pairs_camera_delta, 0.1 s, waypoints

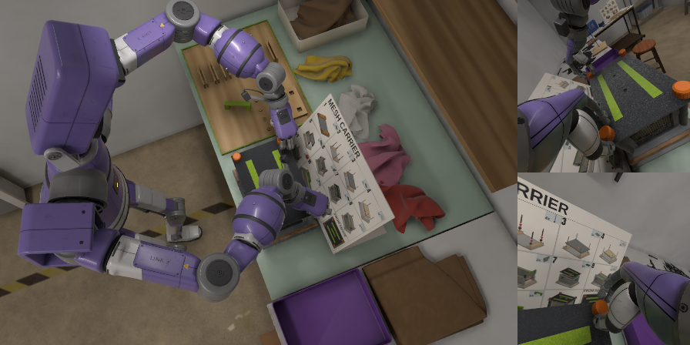R 160 105 1263, 5 36 93, 96 23 -15, 28, tips 14 25 124, 24 68 125, 7 68 125, -10 42 56. L 71 -105 1347, 4 33 94, -41 -85 32, 27, tips 15 -25 124, 24 -67 125, 6 -67 125, -10 -42 56. Base. Camera 1414, -5 -35 -94

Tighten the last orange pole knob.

R: position x=-1 y=+0 z=+0 rotation rx=-1.5 ry=-12.6 rz=-32.6 grip=-1 thumb thumb_x=+1 thumb_y=+0 thumb_z=+0 index index_x=+0 index_y=-1 index_z=+0 middle middle_x=+0 middle_y=-1 middle_z=+0 ring ring_x=+0 ring_y=-1 ring_z=+6 | L: position x=+0 y=+0 z=+0 rotation rx=-1.6 ry=-7.6 rz=-22.0 grip=+1 thumb thumb_x=+0 thumb_y=+0 thumb_z=+0 index index_x=-1 index_y=-1 index_z=+0 middle middle_x=+0 middle_y=-1 middle_z=+0 ring ring_x=+0 ring_y=+3 ring_z=+8 | base forward=+0 left=+0 turn_left=+0.0
